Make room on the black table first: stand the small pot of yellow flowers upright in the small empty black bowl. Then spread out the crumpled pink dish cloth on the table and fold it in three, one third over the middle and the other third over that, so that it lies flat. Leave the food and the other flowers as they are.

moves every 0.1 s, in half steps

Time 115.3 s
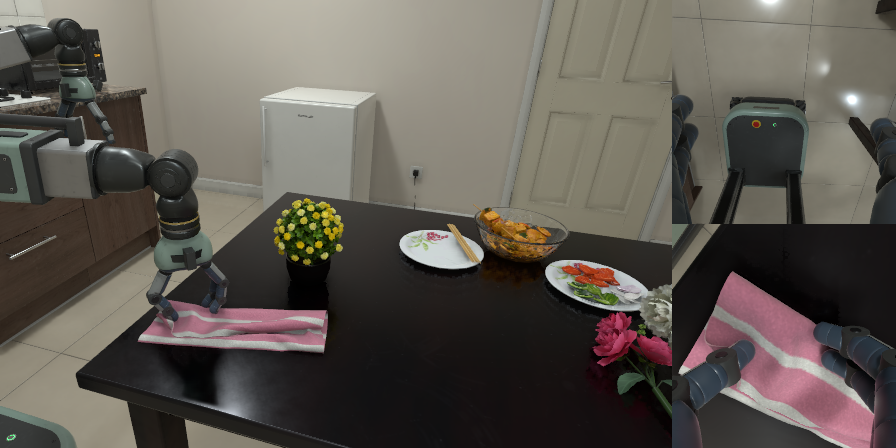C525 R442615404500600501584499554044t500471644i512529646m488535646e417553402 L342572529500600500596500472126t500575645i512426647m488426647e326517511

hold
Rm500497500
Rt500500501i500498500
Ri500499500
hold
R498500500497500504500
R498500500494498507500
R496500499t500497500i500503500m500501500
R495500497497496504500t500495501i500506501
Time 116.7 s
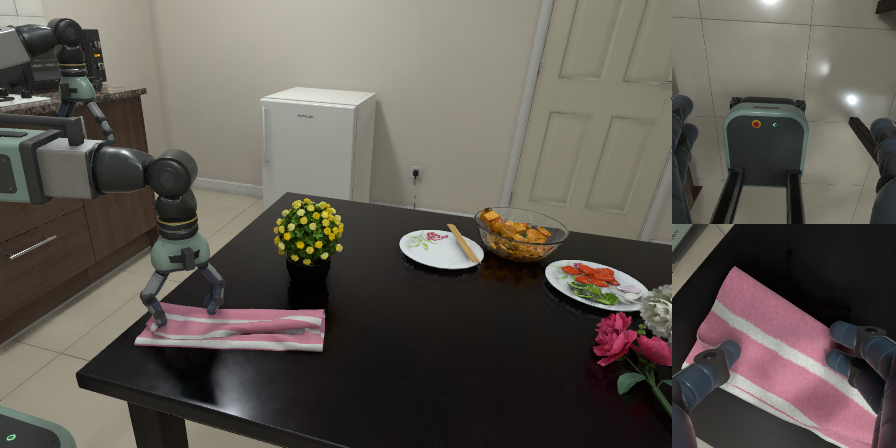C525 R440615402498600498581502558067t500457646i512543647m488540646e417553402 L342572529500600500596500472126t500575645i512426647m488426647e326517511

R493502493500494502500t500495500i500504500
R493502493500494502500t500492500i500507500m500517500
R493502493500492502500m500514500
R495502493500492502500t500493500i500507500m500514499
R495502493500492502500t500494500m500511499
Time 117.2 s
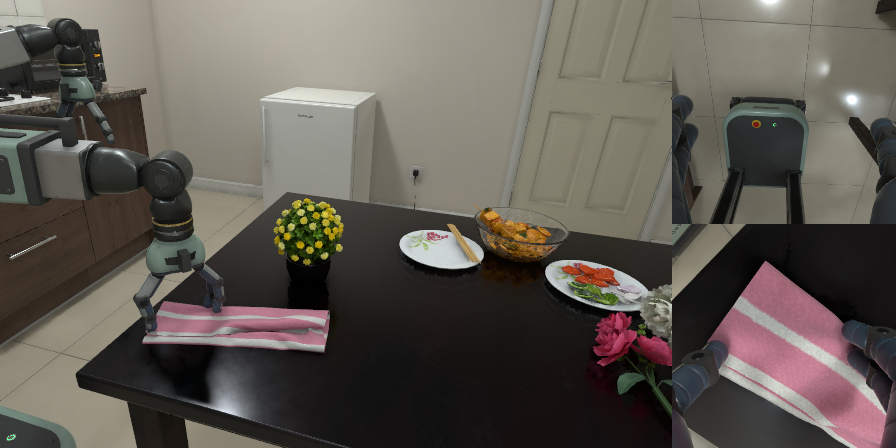C525 R439615401498600499578502562089t500448646i512551647m488558646e415553400 L342572529500600500596500472126t500575645i512426647m488426647e326517511

R495502493500494502500t500494500i500506500m500510499
R495500493498494500500t500495500i500505500
R495500495500496498500t500495500i500504500m500504500
R497498495t500495499m500502500
R491494492503498496500m500499500
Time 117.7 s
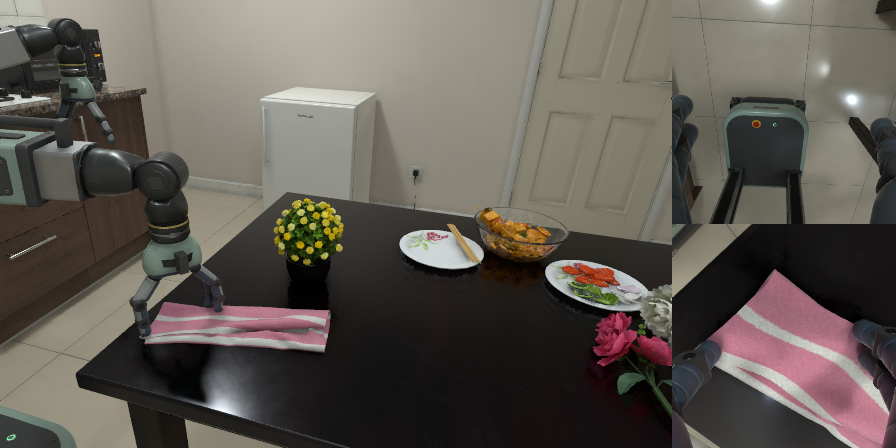C525 R438615399499600499576501565101t500443646i512558647m488564646e414553399 L342572529500600500596500472126t500575645i512426647m488426647e326517511

R486492489505498495500t500502500i500499500m500498501
R480492486505500495500t500507500i500495500m500494501
R482496486505500495500t500511501i500492501m500492502
R488498491503500495500
R493502494503500495500m500495501
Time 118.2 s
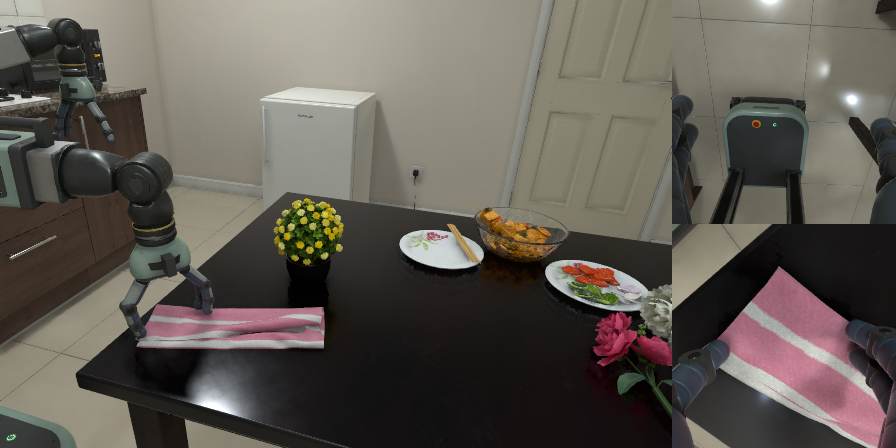C525 R436614397503600502576496565086t500451646i512552647m488557648e409552395 L342572529500600500596500472126t500575645i512426647m488426647e326517511

Rm500498500
R498498500t500502500m500498500
R500486502t500503500i500497500m500497500
R500472502t500504500i500496500m500496500
R500456502t500504499i500496499m500495499
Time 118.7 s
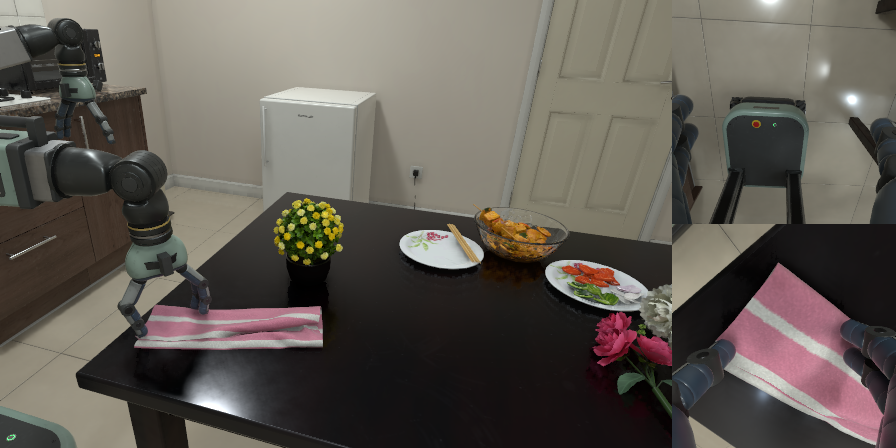C525 R435613397504600503576495565079t500455646i512549648m488553648e408551395 L342572529500600500596500472126t500575645i512426647m488426647e326517511

R498448500t500501499i500498499m500498499
R498450500t500495499i500501499
R498460500i500500499
R500474502t500495500i500501500m500497500
Ri500501500
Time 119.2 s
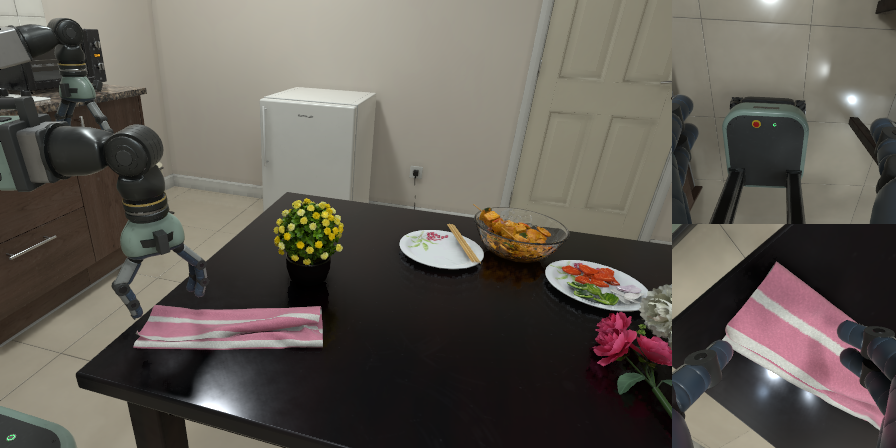C525 R435604397504600503576495565080t500452645i512547646m488551647e408544395 L342572529500600500596500472126t500575645i512426647m488426647e326517511

hold
hold
R514498501500494500500m500501500
R531498500500486500500t500504500i500497500m500498500
R551498502500476502500i500496500m500496500
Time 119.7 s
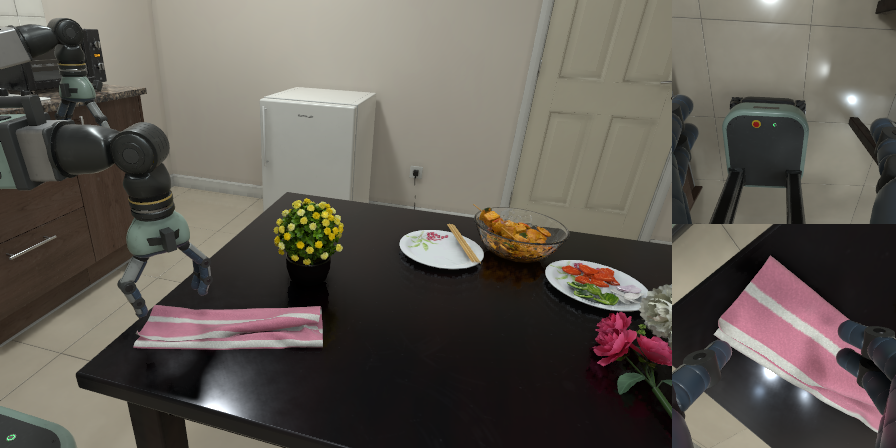C525 R438604397504600503573495569077t500452645i512547647m488548647e410544395 L342572529500600500596500472126t500575645i512426647m488426647e326517511

R567498502498468502500t500504500i500495500
R583498503498460502500t500503500i500495500m500496500
R593498503498454500500t500508500i500495500m500496500
R599498504498452500500i500495500m500496500
R601498505498452500500t500504500i500495500m500490500
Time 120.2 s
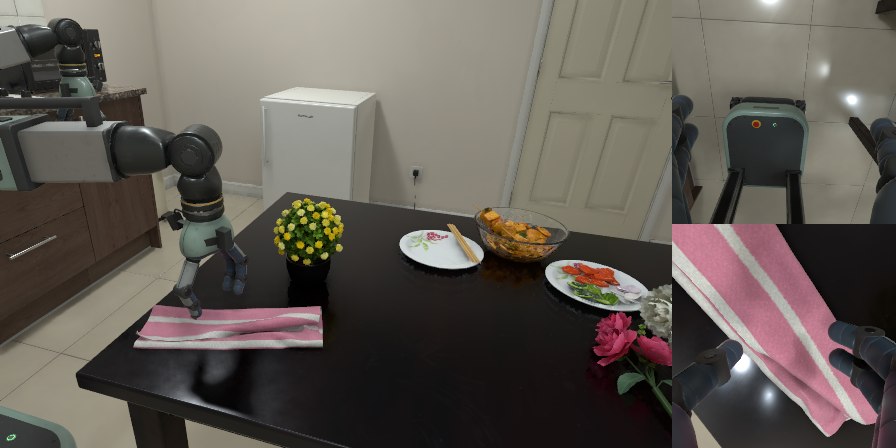C525 R457604397502600503548497587062t500461645i512540647m488542647e428544395 L342572529500600500596500472126t500575645i512426647m488426647e326517511

R601498505496452501500t500505500i500495500m500495500
R601498505496450501500t500505500i500495500m500491500
R601498505498450500500i500495500
R599498504498452500500t500505500i500495500
R589498504498458500500t500505500i500495500m500494500
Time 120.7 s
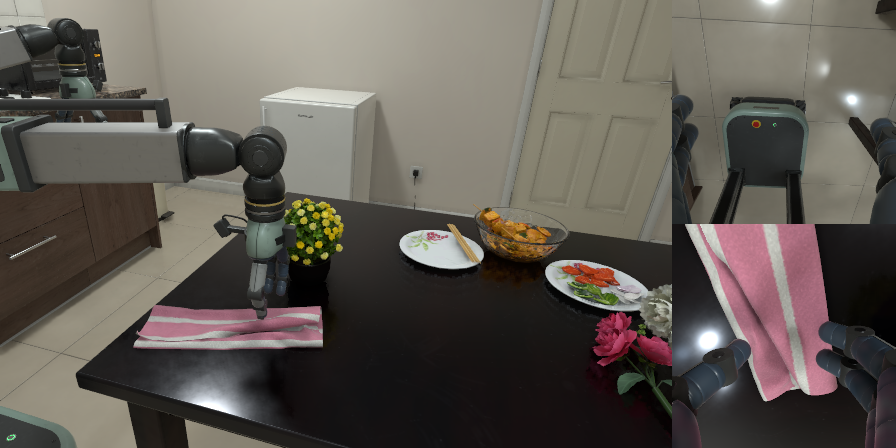C525 R479604398500600501515499599048t500467646i512533647m488532647e451543397 L342572529500600500596500472126t500575645i512426647m488426647e326517511

R577498504498464500500t500505500i500495500m500494500
R558498504498472500500t500505500i500495500
R542498503498480500500t500502500i500498500
R524498503500488500500t500506499i500496499m500495499
Rt500501500i500498500m500499500
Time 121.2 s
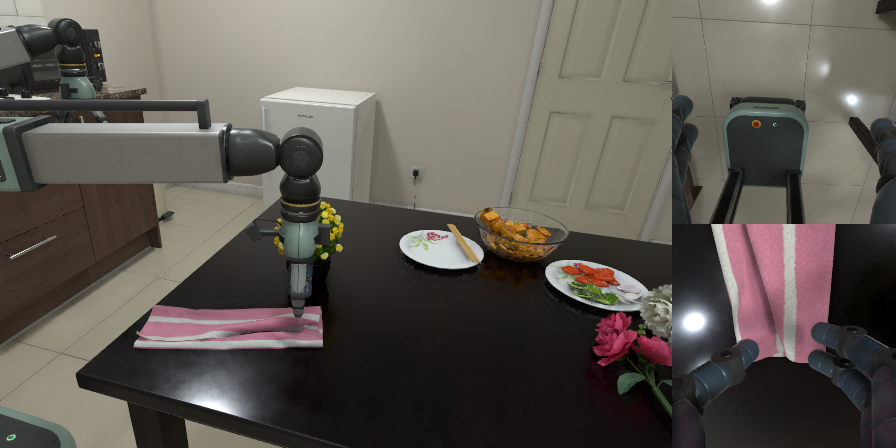C525 R489604398499600500497500600035t500474645i512527646m488525647e464544398 L342572529500600500596500472126t500575645i512426647m488426647e326517511

R500496500500498498500
R498496500
Rm500501500
hold
R498500500500498500500t500501500i500498500m500499500
R494504499502492500500
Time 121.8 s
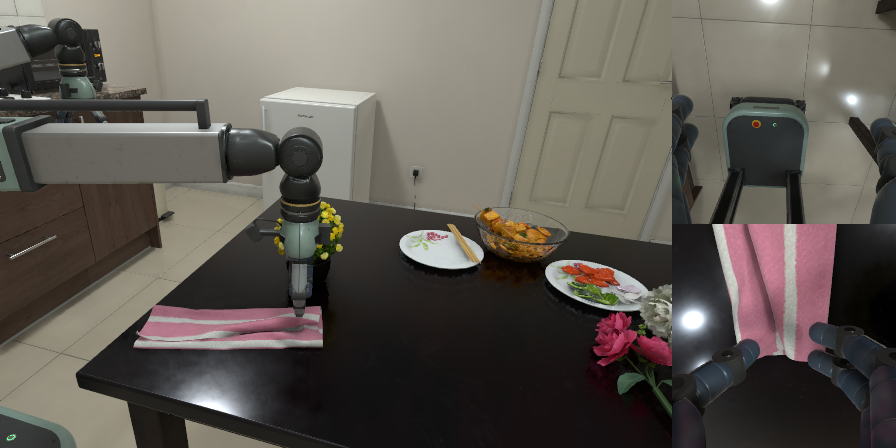C525 R489604398500600500497500600036t500473645i512526647m488526647e464543398 L342572529500600500596500472126t500575645i512426647m488426647e326517511

R491510496502486500500t500502500m500498500
R489514496504482501500t500506499i500496499m500495499
R487518493504478501500t500501500i500499500m500498500
R487520493504478501500t500504499i500496499m500496499
R489522494504482501500t500501500i500499500m500499500
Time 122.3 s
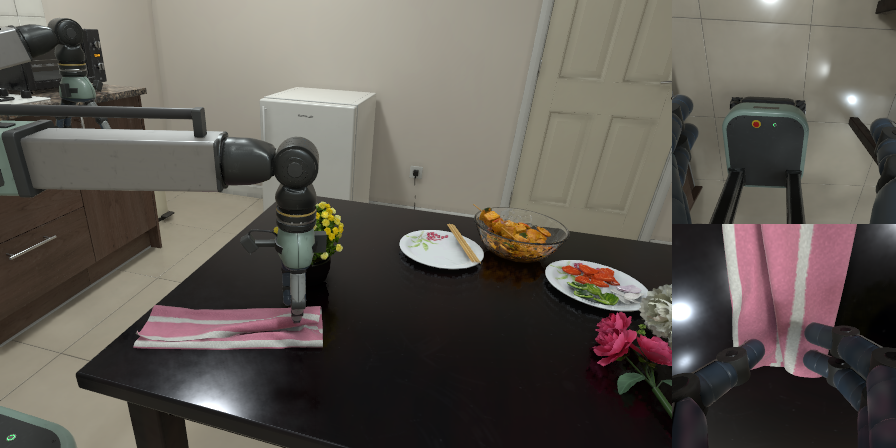C525 R487607397499600502484497599028t500477645i512523646m488522647e463547396 L342572529500600500596500472126t500575645i512426647m488426647e326517511

R493526496502488500500t500504499i500497499m500497499
R496528499t500500501i500500501m500499500
R498530502t500503499i500498499m500497499
R498524502t500500501i500500501m500499500
Rt500499501m500501501
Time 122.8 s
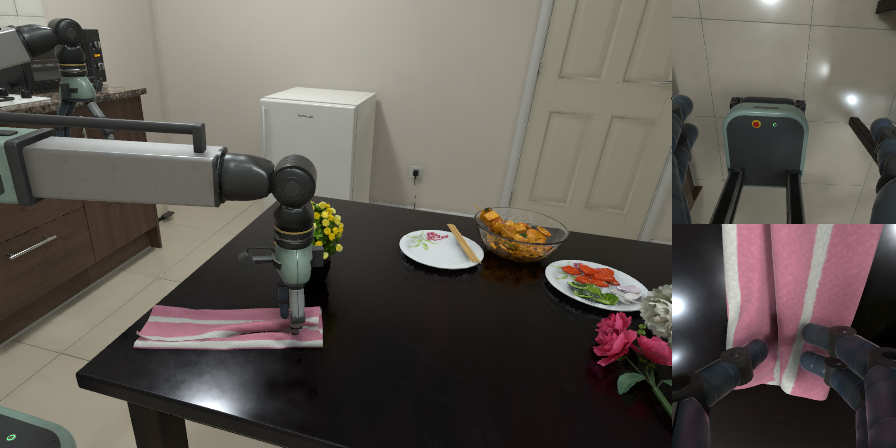C525 R487614397499600503479496598023t500480645i512521646m488519646e462552395 L342572529500600500596500472126t500575645i512426647m488426647e326517511

Rt500498501m500502501
hold
Rt500506500i500495500m500496500
Rt500506500
Ri500494500m500495500
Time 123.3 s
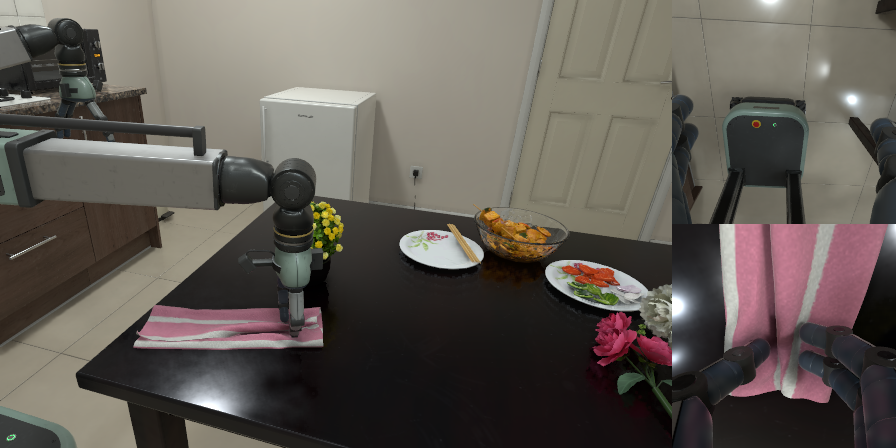C525 R487615397499600503479496598018t500482646i512518647m488518646e462553395 L342572529500600500596500472126t500575645i512426647m488426647e326517511

Rt500506500i500494500m500495500
Rt500505500i500495500m500495500
Rt500506500i500494500m500495500
Rt500506500i500494500m500495500
Rt500506500i500494500m500495500
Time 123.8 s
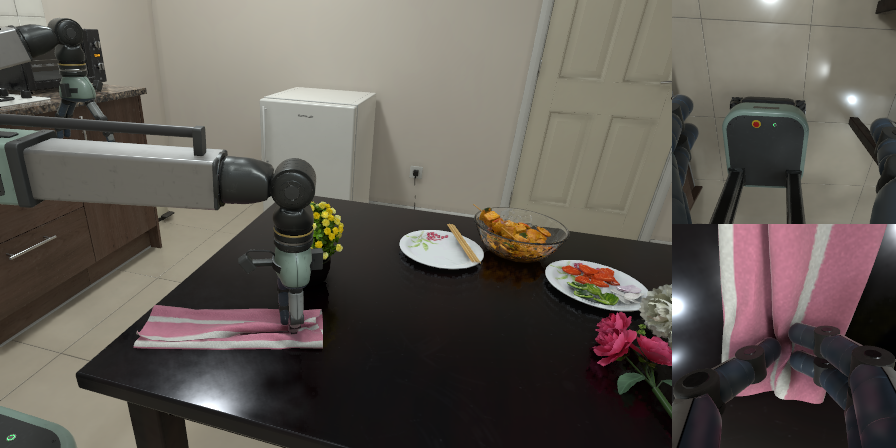C525 R487615397499600503479496598003t500490646i512511647m488511647e462553395 L342572529500600500596500472126t500575645i512426647m488426647e326517511

Rt500506500i500494500m500495500
Rt500506500i500494500m500495500
Rt500506499i500493499m500495500
Rt500505499i500493499m500494500
Rt500502498m500493499
Rt500506497i500494497m500496498
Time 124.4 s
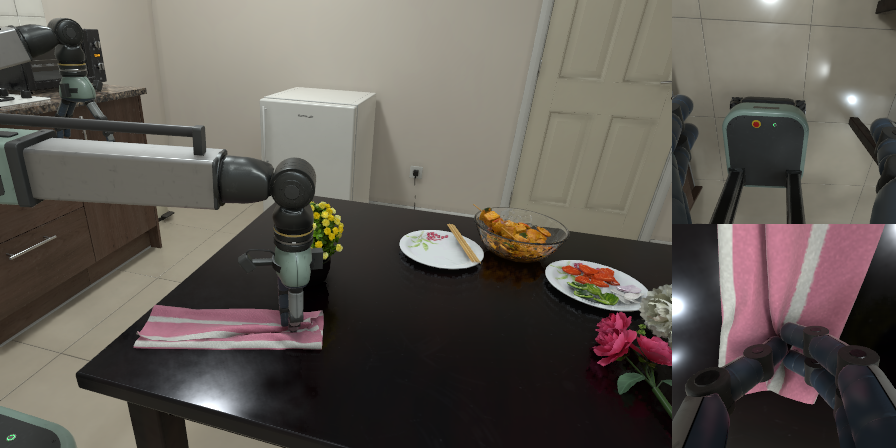C525 R486614397499600503479496598000t500493647i512505648m488506648e462552395 L342572529500600500596500472126t500575645i512426647m488426647e326517511

Rt500511495i500492496m500493496
Rt500514494i500490495m500492495
Rm500491496
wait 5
R498488498
R498478498
R499470496
R498470498
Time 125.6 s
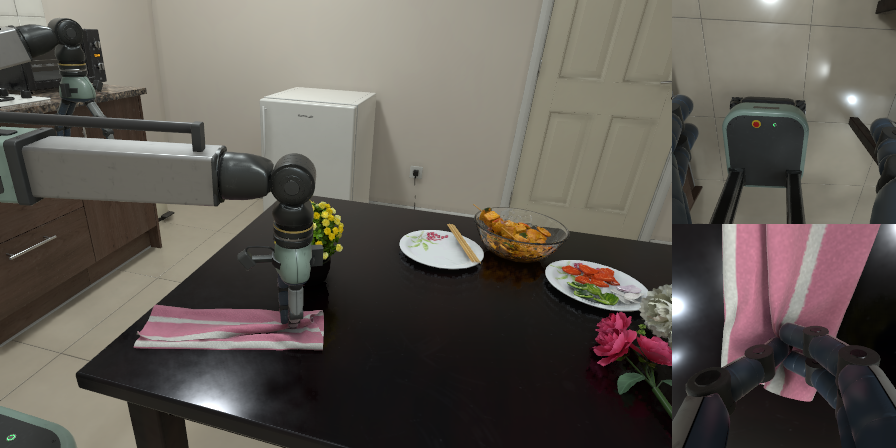C525 R486612396499600503479496598000t500495646i512505648m488506647e462550394 L342572529500600500596500472126t500575645i512426647m488426647e326517511

R498478498
hold
R500494500
hold
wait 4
R498494500496500499500
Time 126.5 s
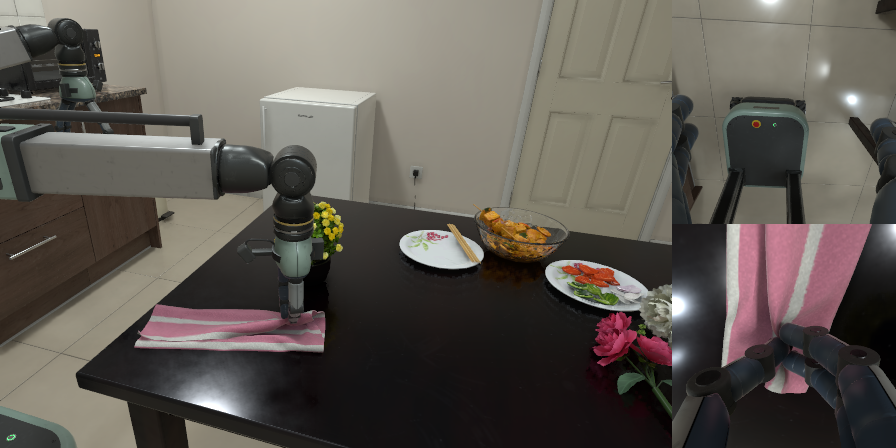C525 R487610396499600503479497598000t500495646i512505648m488506647e462548394 L342572529500600500596500472126t500575645i512426647m488426647e326517511

R500488500490502498500
R500484500486502499500
R500482500482504498500
R500482500482504498500
R500482502482504498500
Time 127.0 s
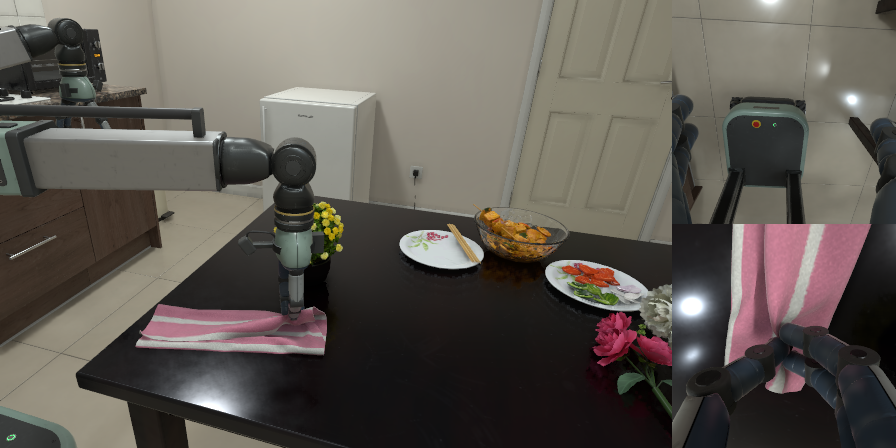C525 R487607395500600494480506598000t500495646i512505648m488506647e462546399 L342572529500600500596500472126t500575645i512426647m488426647e326517511

R498484500482504498500
R498486498482504498500
R499488496482504498500
R499490496482502498500
R499492496482502498500
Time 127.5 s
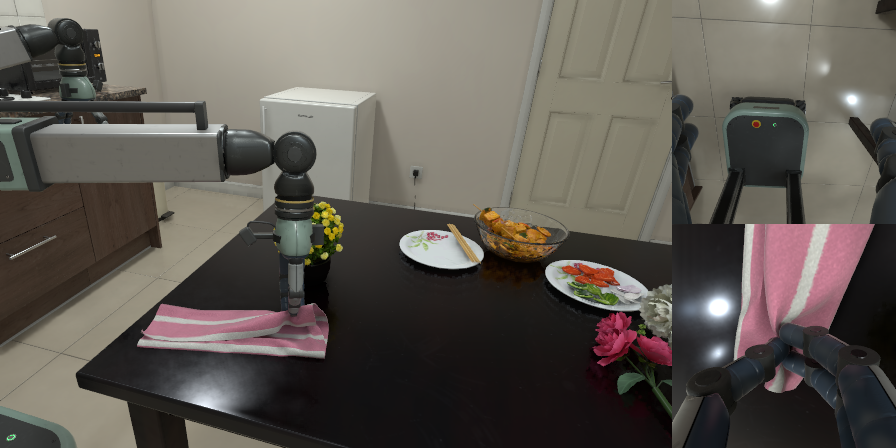C525 R487605395500598481483519597000t500495646i512505648m488506647e462545404 L342572529500600500596500472126t500575645i512426647m488426647e326517511

R499492496482502498500
R499492496482504498500
R499492496482504498500
R499494496482504498500
R499494496482502498500
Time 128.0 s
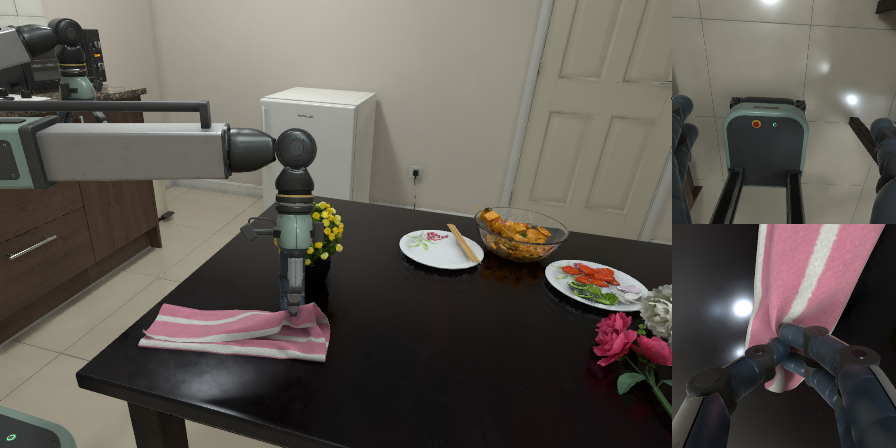C525 R487604393501595468486531594000t500495646i512505648m488506647e462546410 L342572529500600500596500472126t500575645i512426647m488426647e326517511

R498494498482502498500
R498494498486502499500
R498494498490502498500
hold
hold
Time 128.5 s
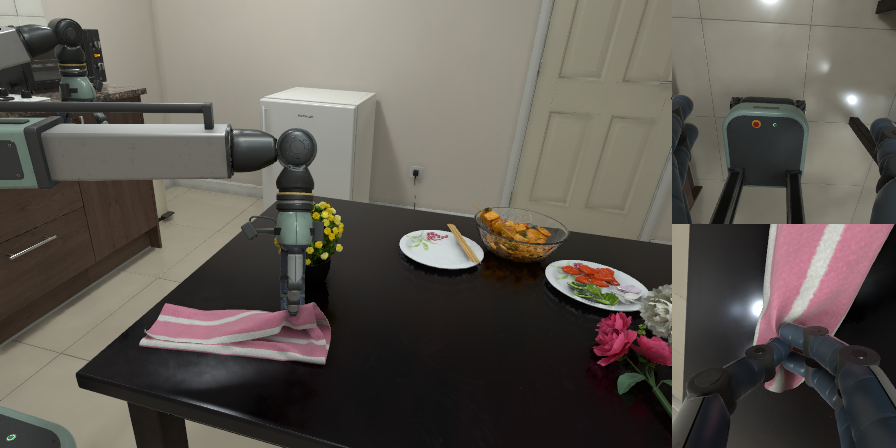C525 R487603392501592460487540591000t500496646i512505648m488506647e461547413 L342572529500600500596500472126t500575645i512426647m488426647e326517511

hold
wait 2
R501504496494500501500
R502508492487500501500
R502514488484500501500
R503516486482500500500
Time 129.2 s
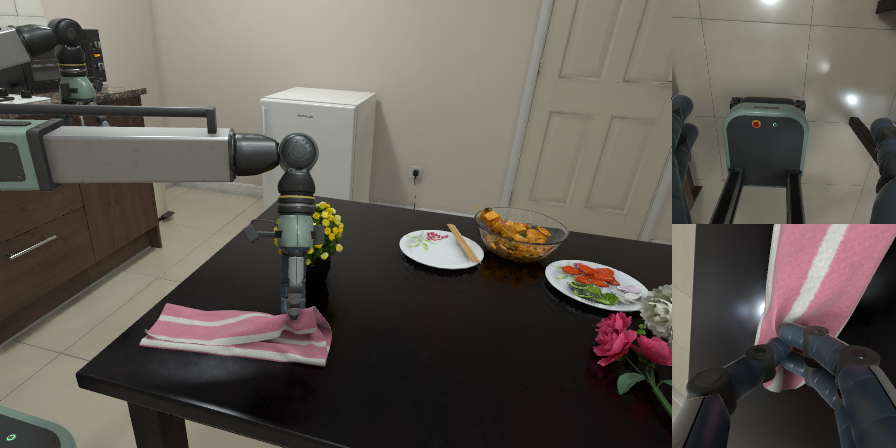C525 R487604391501589455487545588000t500496646i512505648m488505647e462550415 L342572529500600500596500472126t500575645i512426647m488426647e326517511

R502514482480502498500
R502512480480502498500
R501510478482502498500
R502508480484502499500
R501504486488502498500
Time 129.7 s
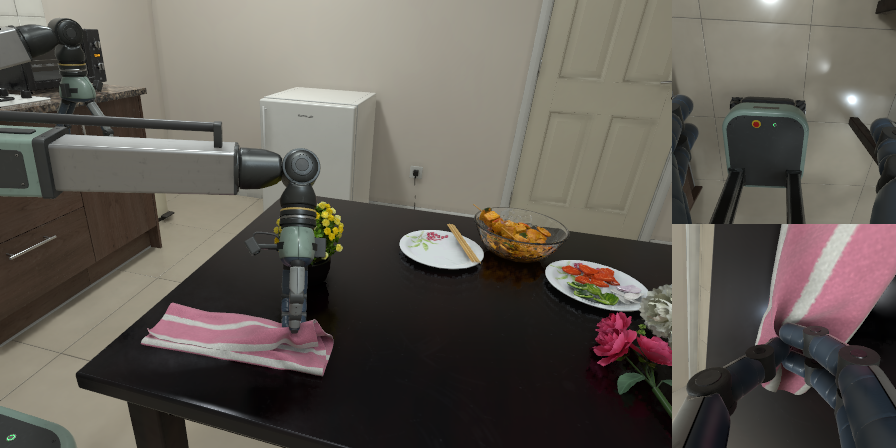C525 R488608386501582443488556582000t500496646i512505648m488505647e463556417 L342572529500600500596500472126t500575645i512426647m488426647e326517511

hold
R498498498
hold
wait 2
R498508500
R498518500502500500500
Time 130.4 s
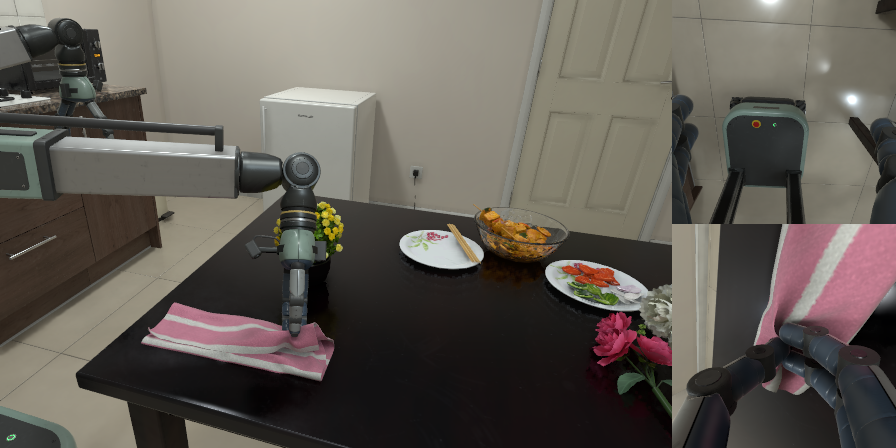C525 R488608385501581441489559580000t500496646i512505648m488505647e463557417 L342572529500600500596500472126t500575645i512426647m488426647e326517511

R499522506505500503500
R503514513507500504500
R504506519511500504500
R506504522511500504500
R504502521511500504500
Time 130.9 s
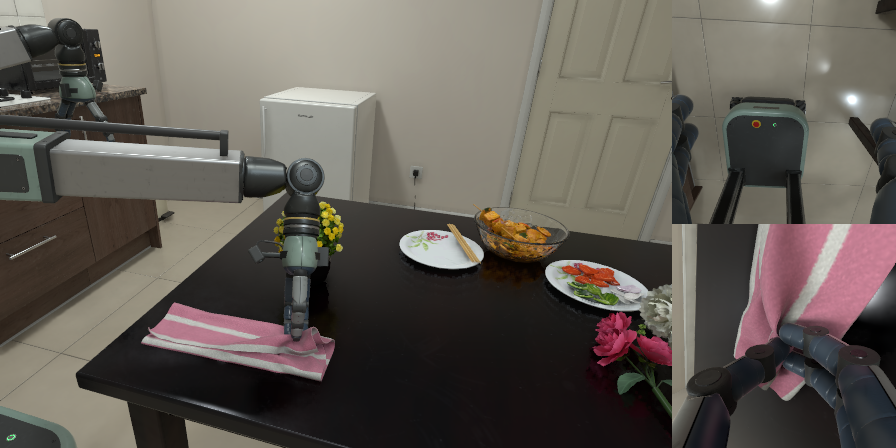C525 R489612388499584446488554583000t500496646i512505648m488505647e465559417 L342572529500600500596500472126t500575645i512426647m488426647e326517511

R504502519511500504500
hold
R501500506
hold
hold
hold
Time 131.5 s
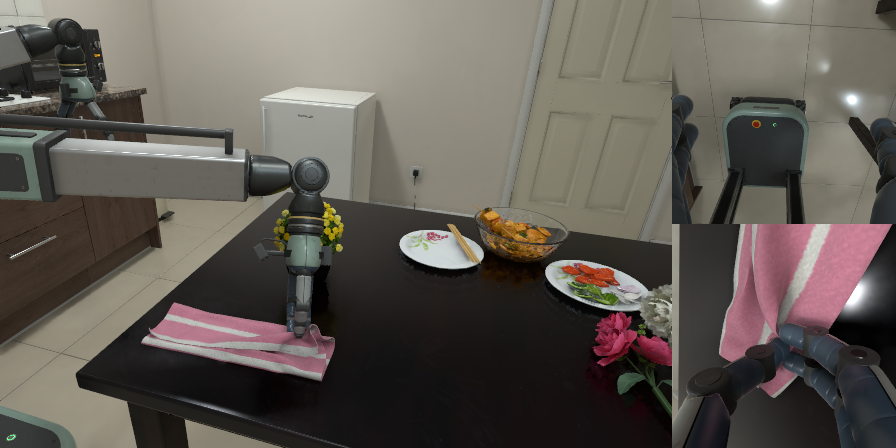C525 R490613391497586450487549586000t500496646i512505648m488505647e467558417 L342572529500600500596500472126t500575645i512426647m488426647e326517511

hold
R498496502
hold
R499498506504500501500
R502500511508500502500
R503502515510500500500
R505502517512500500500
R503502517512500500500
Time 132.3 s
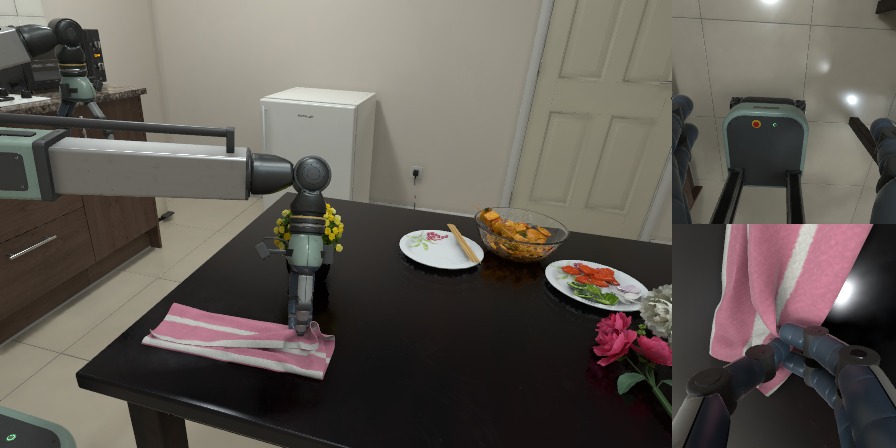C525 R490613393497589455487544589000t500496646i512505648m488505647e467557417 L342572529500600500596500472126t500575645i512426647m488426647e326517511

R503502517512500500500
R501500513
hold
R499498504502500500500
hold
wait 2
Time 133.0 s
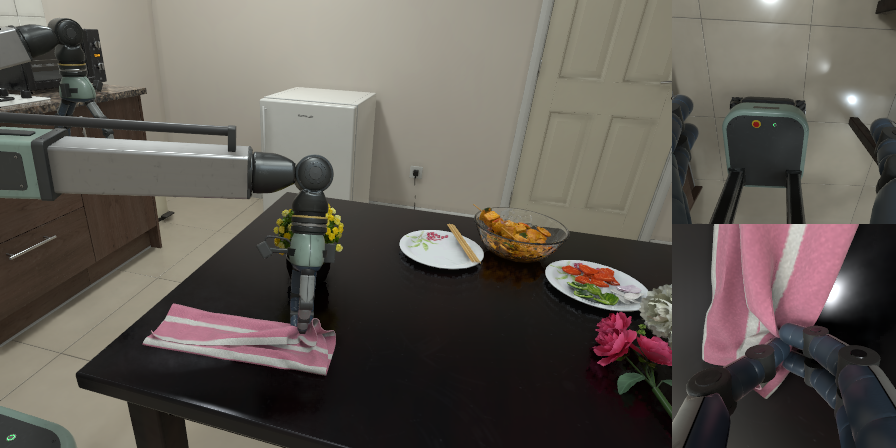C525 R491614395496591459486540591000t500496646i512505648m488505647e468557416 L342572529500600500596500472126t500575645i512426647m488426647e326517511

hold
R497492493498500500500
R497488485494500501500
R496488479489500502500
R497492477485500503500
R497496477483500505500
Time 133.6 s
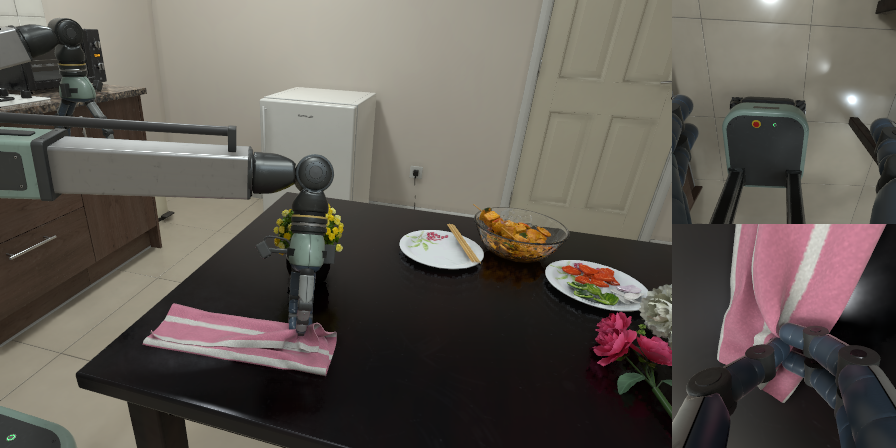C525 R490613392495589454486545588000t500496646i512505648m488505647e468557416 L342572529500600500596500472126t500575645i512426647m488426647e326517511

R498498479483500505500
R498498479485500505500
R497498483485500503500
R499496487
hold
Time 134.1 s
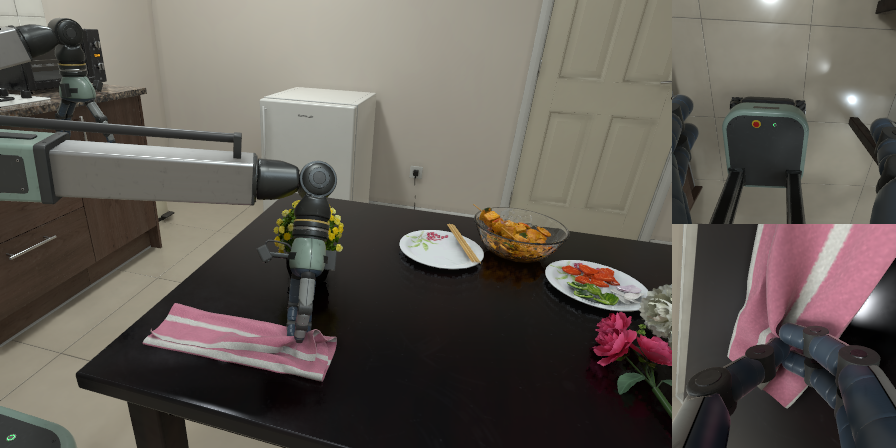C525 R490613388493583445484553583000t500496646i512505648m488505647e470560417 L342572529500600500596500472126t500575645i512426647m488426647e326517511

R498496498
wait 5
R498494498
R499492494t500508496i500493496m500494497
R500492490t500496498i500504498m500504499
R502492490t500496499i500503499m500503499
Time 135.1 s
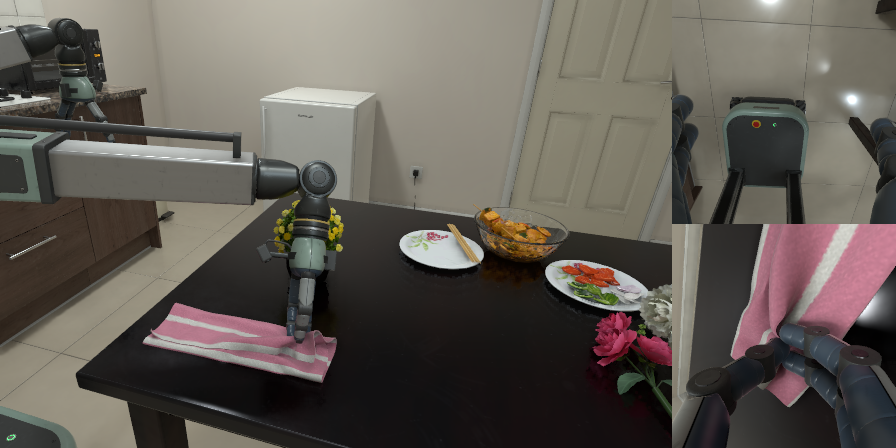C525 R490612386493583445485554583000t500495646i512506647m488506647e470559416 L342572529500600500596500472126t500575645i512426647m488426647e326517511

R502490490t500482500i500515500m500515500
R502490492t500491500i500508500m500507500
R500490492t500484500i500515500m500515500
R500490492
R499492494
